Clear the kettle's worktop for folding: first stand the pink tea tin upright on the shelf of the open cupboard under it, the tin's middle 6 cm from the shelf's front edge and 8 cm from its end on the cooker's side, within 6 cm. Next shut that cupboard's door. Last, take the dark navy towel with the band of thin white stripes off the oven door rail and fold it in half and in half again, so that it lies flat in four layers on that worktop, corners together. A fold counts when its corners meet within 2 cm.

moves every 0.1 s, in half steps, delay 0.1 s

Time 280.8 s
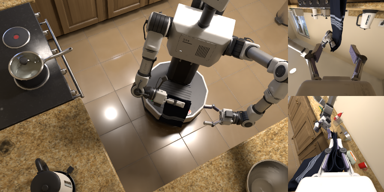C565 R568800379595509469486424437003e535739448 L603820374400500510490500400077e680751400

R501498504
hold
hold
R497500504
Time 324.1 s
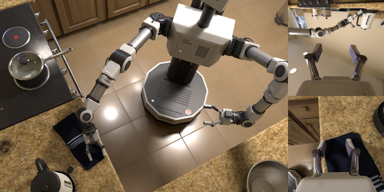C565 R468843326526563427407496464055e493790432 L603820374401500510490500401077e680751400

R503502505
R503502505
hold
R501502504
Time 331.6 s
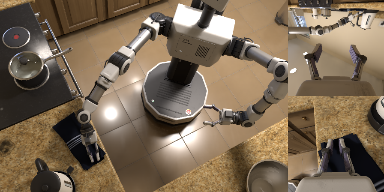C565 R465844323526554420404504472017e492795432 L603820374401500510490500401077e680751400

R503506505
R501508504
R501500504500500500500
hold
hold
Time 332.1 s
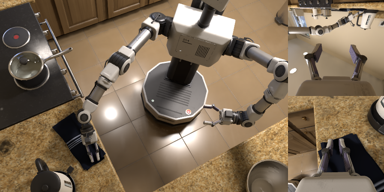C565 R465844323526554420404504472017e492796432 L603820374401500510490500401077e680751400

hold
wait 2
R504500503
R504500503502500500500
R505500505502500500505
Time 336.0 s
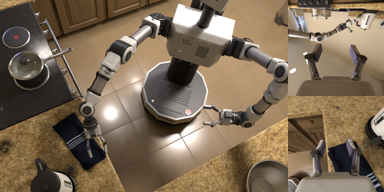C565 R470829326526554420405497468060e494773438 L603821374401500510490500401077e680751400

R536450584495518495500
R537458587495520495507
R539462589495522495500
R538466583497522495500
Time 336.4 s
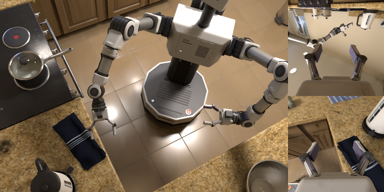C565 R478815344516550415402499481096e496750455 L603820374401500510490500401077e680751400

R526480557498514498500
hold
hold
R500502500
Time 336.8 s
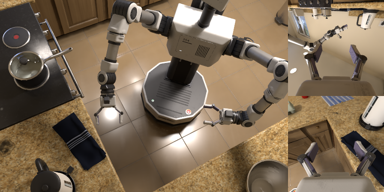C565 R483810356508547412400500491096e498740466 L603820374401500510490500401077e680751400

hold
hold
hold
R501498504
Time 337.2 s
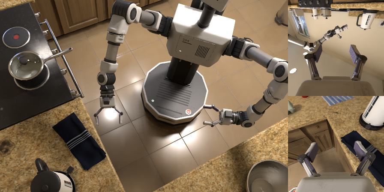C565 R482810355508548412400500491096e498740466 L603820374401500510490500401077e680751400

hold
hold
hold
hold
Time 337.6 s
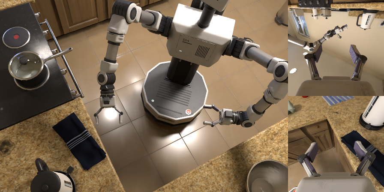C565 R483810356508548412400500491096e498740466 L603820374401500510490500401077e680751400

R502498502
hold
hold
hold
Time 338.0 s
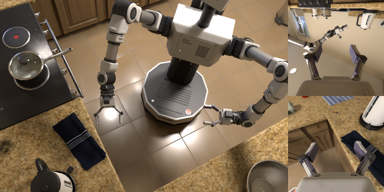C565 R483810356508548412400500491096e498740466 L603820374401500510490500401077e680751400

done
